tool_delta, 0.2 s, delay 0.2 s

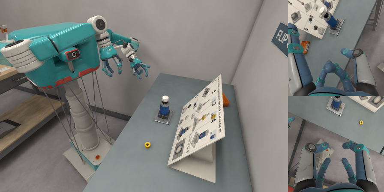R -142 331 666, 27 96 -7, -65 12 -75, 49, tips 0 -32 123, 31 0 123, 0 31 123, -31 0 123. L -8 471 876, 49 63 -60, -77 -2 -64, 36, tips 0 25 124, 98 0 106, 0 -25 123, 17 0 79. Base. Camera 1481, 0 58 81, 100 0 0

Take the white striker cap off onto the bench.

R460483566486478519501t500500500i501500500m500501500r499500500 L498500500500500500500t500500500i500500500m500500500r500500501 B500500500
